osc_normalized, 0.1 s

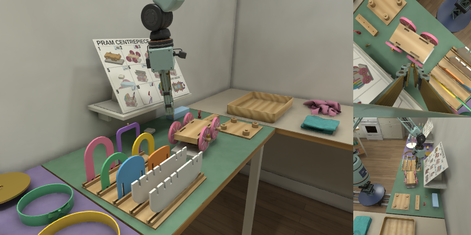R 869 30 175, -5 -13 -99, -58 81 -7, 11. Base. Camera 302 731 462, 57 -75 -34, -80 -61 0

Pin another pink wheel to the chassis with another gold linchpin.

[0.007, -0.007, -0.033, 0.027, -0.007, -0.123, 1.00, 0.000, 0.000, 0.000]
